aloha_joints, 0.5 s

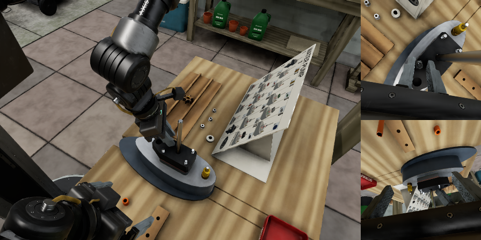R joints 62 22 -59 117 -82 -23 97, 466 -8 992, 17 56 -81, -96 29 0, 110. L joints 102 18 -125 127 -73 -30 39, 479 210 947, 41 14 -90, 34 -94 0, 22. Torso joints 790. Base. Camera 602 -128 1468, -18 61 -77, 94 34 5
[1.783, 0.308, -2.187, 2.224, -1.281, -0.525, 0.677, 0.20, 1.075, 0.377, -1.026, 2.046, -1.435, -0.404, 1.687, 1.00, 0.790, 0.000, 0.000, 0.000]

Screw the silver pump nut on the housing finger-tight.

[1.783, 0.310, -2.187, 2.223, -1.281, -0.525, 0.674, 0.00, 1.075, 0.377, -1.026, 2.046, -1.435, -0.405, 1.688, 1.00, 0.790, 0.000, 0.000, 0.000]
